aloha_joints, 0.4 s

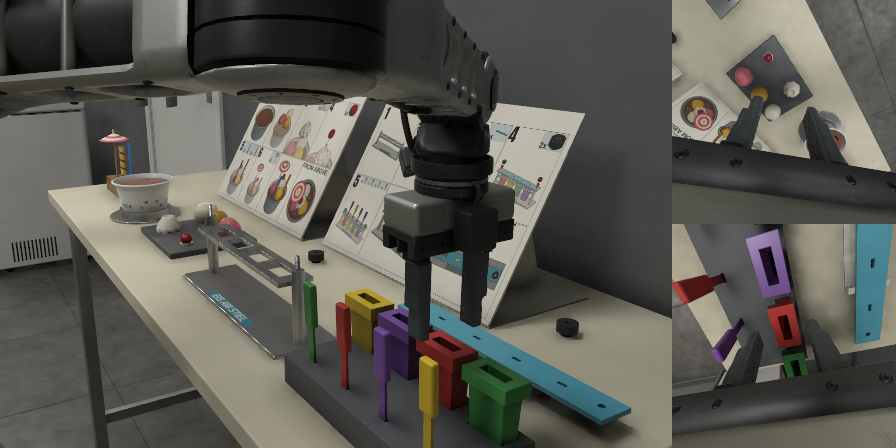R joints 106 68 -116 106 -87 77 -51, 416 -341 116, 0 1 -100, 100 -5 0, 50. L joints 110 72 -93 104 -80 104 -108, 400 363 261, 0 0 -100, -62 78 -1, 46. Torso joints 405. Base. Camera 12 -776 374, 53 80 -27, 84 -55 -1
[1.917, 1.256, -1.616, 1.816, -1.395, 1.813, -1.889, 0.42, 1.846, 1.188, -2.024, 1.842, -1.518, 1.347, -0.892, 0.46, 0.405, 0.000, 0.000, 0.000]

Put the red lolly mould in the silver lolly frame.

[1.917, 1.256, -1.616, 1.817, -1.395, 1.813, -1.889, 0.42, 1.794, 1.168, -2.037, 1.822, -1.547, 1.300, -0.891, 0.46, 0.405, 0.000, 0.000, 0.000]
